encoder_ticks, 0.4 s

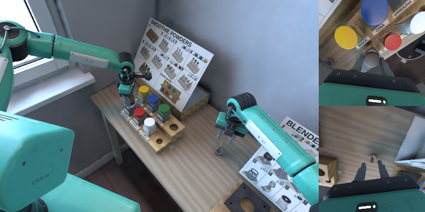R joints 81 55 -84 101 -95 89 -130, 591 -319 912, 0 1 -100, -9 -100 -1, 36. L joints 109 26 -123 92 -72 66 158, 628 133 924, 0 0 -100, -98 -20 0, 47. Torso joints 606. Base. Camera 64 -219 1624, 62 22 -75, 36 -93 2
2969,2679,1090,3194,963,3058,572,36,3293,2342,647,3090,1229,2799,3850,47,606,0,0,2048

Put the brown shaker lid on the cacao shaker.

2969,2679,1090,3194,963,3058,572,36,3287,2340,645,3089,1224,2794,3852,44,606,0,0,2048
